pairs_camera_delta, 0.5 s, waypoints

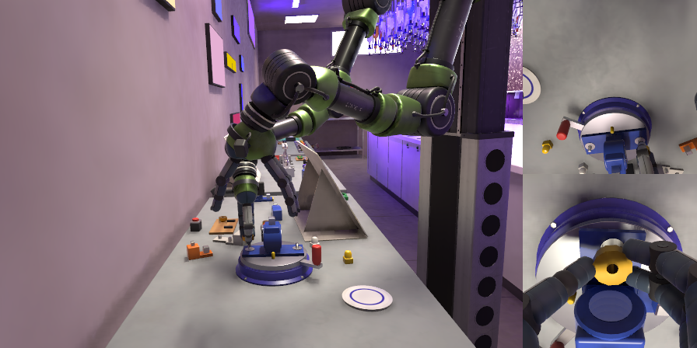R -34 153 969, 5 98 18, -9 -18 98, 19, tips 0 -18 144, 12 18 146, -12 18 146. L -13 57 705, 4 98 18, -96 -1 29, 126, tips 0 75 145, 12 -74 147, -12 -74 147. Base. Camera 415, -4 -98 -18

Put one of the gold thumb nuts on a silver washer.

R: position x=+0 y=+3 z=+1 rotation rx=-0.1 ry=+0.0 rz=+0.0 grip=-15 thumb thumb_x=+0 thumb_y=+13 thumb_z=-5 index index_x=+0 index_y=-11 index_z=-4 middle middle_x=+0 middle_y=-11 middle_z=-4 | L: position x=+0 y=+0 z=+0 rotation rx=-0.1 ry=+0.0 rz=+0.0 | base forward=+0 left=+0 turn_left=+0.0
